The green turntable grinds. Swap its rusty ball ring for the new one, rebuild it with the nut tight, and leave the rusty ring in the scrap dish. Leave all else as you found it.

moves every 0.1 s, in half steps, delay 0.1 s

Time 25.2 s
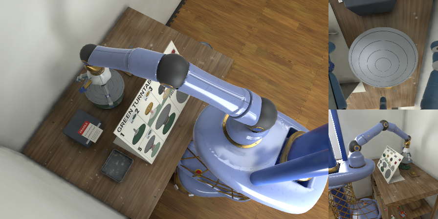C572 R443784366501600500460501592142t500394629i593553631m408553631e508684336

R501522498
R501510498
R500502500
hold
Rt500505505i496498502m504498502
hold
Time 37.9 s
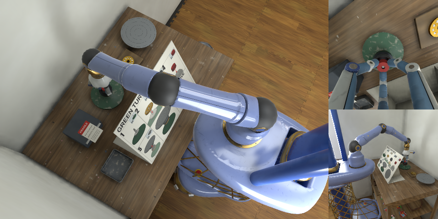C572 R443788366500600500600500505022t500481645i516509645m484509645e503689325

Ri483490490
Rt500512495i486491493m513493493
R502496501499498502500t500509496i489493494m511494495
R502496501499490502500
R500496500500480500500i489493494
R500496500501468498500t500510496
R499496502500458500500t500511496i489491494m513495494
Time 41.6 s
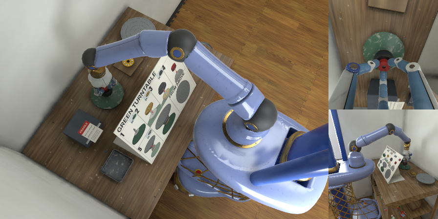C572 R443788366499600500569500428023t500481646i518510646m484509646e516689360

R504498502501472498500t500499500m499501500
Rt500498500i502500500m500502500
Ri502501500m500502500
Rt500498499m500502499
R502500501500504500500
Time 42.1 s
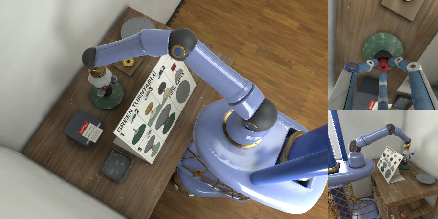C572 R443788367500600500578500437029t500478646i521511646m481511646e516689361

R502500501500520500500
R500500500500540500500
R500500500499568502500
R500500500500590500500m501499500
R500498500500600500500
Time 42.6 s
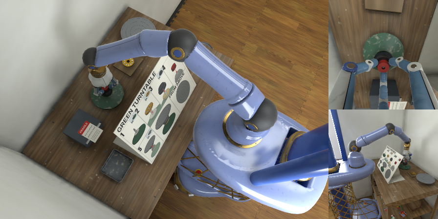C572 R444788367500600500538500408030t500478645i521511646m481512645e515688358

R500498500500602500500
R500500500500602500500
R501500498500600500500
R500498500500604500500
R500498500500602500500
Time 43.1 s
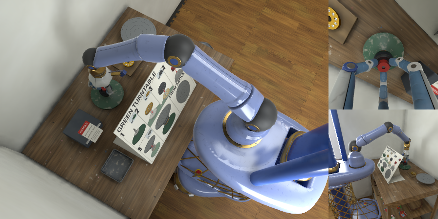C572 R444788366500600500445500416030t500478645i521511646m481511646e513685352

R500500500500602500500
R500500500500602500500t500500501m499500500
R500500500500602500500t500499501m498501500
R500500500500602500500t500498501i501501500m497501501
R502500501500602500500t500498501
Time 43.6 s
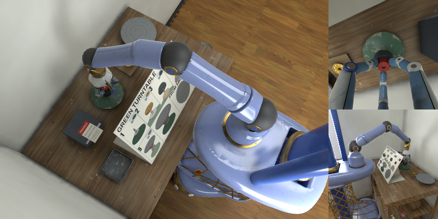C572 R443788366500600500400500499031t500477646i521511646m480512646e511684345

R502498501500602500500m498501501
R501498498500600500500
R499500497500602500500t500499500
R500500500500602500500
R500500500500600500500
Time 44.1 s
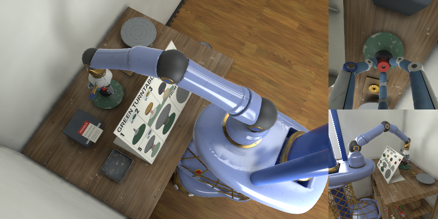C572 R443788366500600500435500576034t500475647i522512646m478512647e509684340

R500500500500604500500
R500500500500602500500
R500500500500600500500
R501500503502602501500
R500498500502600501500
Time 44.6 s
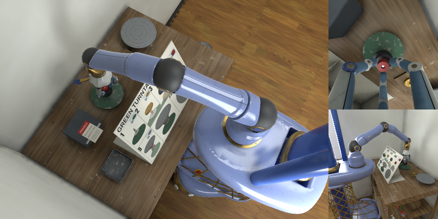C572 R443788366500600499527500596035t500474647i522512646m478513647e506686334

R500498500500602500500
R502500501500602500500
R500500500500598500500t500503500i498499500m502499500
R501500498500576500500t500505500i496498500m504498500
R501500498500548500500t500505500
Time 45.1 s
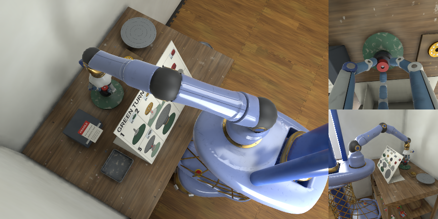C572 R443788366500600500595500531031t500477647i521511646m479512647e504688327

R500500500500522500500t500505500i496498500m504498500
R500500500500504500500t500499500i496498500m504497500
R502500501500482500500t500501500i498499500m502499500
R502500501500458500500t500507497i493496497m508495496
R500500500500430500500t500514494i486492493m515492492
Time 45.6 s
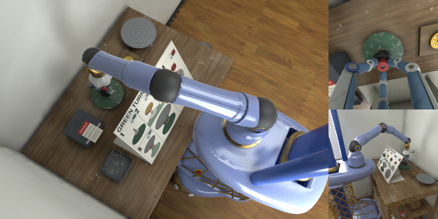C572 R443788366500600500593500536024t500479647i517510646m483509647e505688328

R500498500500408500500t500518491i482489488m520490488
R500496500500400500500i483488489
R500496500500398500500t500516492
R502496501500398500500e506492514
R502496501500398500500
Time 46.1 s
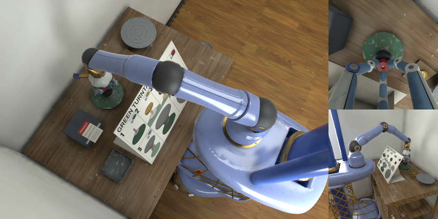C572 R443788366500600500536500593021t500481646i516510646m484509646e506686332

R502498501500398500500
R502498501499398502500
R502496501500398500500
R502496501500398500500
R502498501500398500500
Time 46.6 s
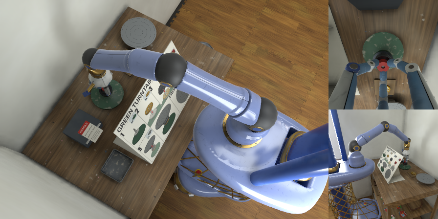C572 R443788366500600500435500576021t500481646i516510646m484509646e508684339

R502498501500398500500
R502496501500398500500
R502496501500398500500t500515493i483487489m517489490
R502496501500400500500
R502496501501400498500
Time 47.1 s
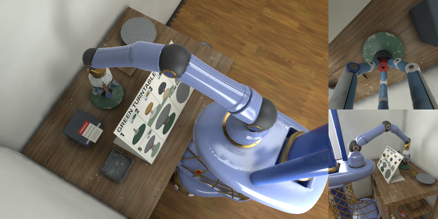C572 R443788366500600500401500490021t500481646i516510646m484509646e511684346

R502496501501398498500
R502496501500398500500
R504496502498396499500
R504496502500398500500
R502496501500398500500
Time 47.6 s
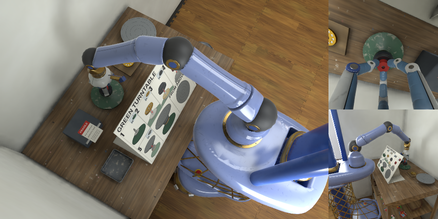C572 R443788366500600500454500411021t500482646i516510646m484510646e513685352

R502496501500400500500
R502498501500398500500
R502498501500398500500
R502498501500398500500
R502498501500402500500t500511495i488489492m514492492
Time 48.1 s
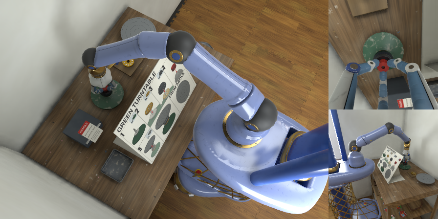C572 R443788366500600500547500411021t500481646i516510645m484509646e515687358

R502496501500426500500t500504499i496496498m505497498
R502498501500452500500t500499500i501500500m500501500
R502498501500476500500t500499500i501501500m499501500
Rt500498500i502501500m499501500
Ri502501500m499501500
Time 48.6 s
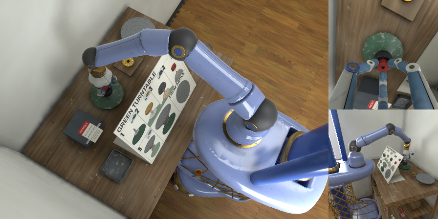C572 R444787367500600500578500437027t500478647i518511646m480511647e516689361

Rt500497499i503501500m499501499
Rm499501499
hold
R500500500500514500500t500499500m499501500
R500500500500534500500t500499501i501501501
R500498500500560500500i502501501m499501501
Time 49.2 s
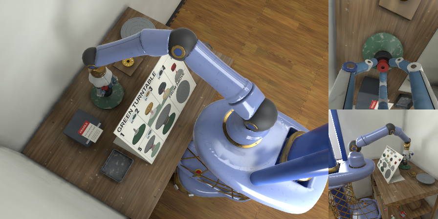C572 R444787367500600500569500428032t500476646i520512646m479512646e516688360

R501498498500586500500t500499501
R501500498500598500500
R500500500500602500500
R500500500500602500500
R500500500500604500500
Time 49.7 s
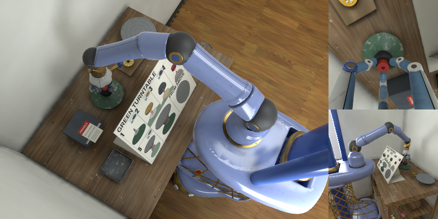C572 R444787366500600500496500400034t500475647i521513647m478512647e515686356

R499498502500602500500
R499498502500600500500
R500500500500602500500
R503502499500600500500
R503500499500602500500
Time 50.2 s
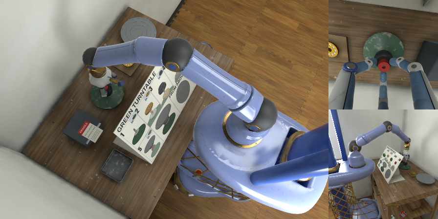C572 R444788366500600500410500456034t500475647i522513647m478512647e512684348

R500498500500602500500
R498498499500602500500
R500498500500602500500
R500500500500600500500
R500500500500600500500
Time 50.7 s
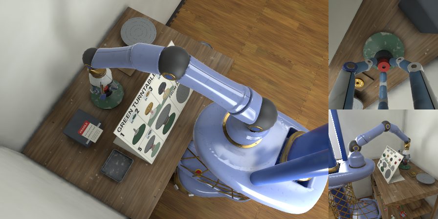C572 R444787366500600500413500549034t500475647i522513647m478512647e509684341

R500500500500602500500
R502498501500604500500
R502500501500602500500
R500500500500600500500
R498500499500600500500
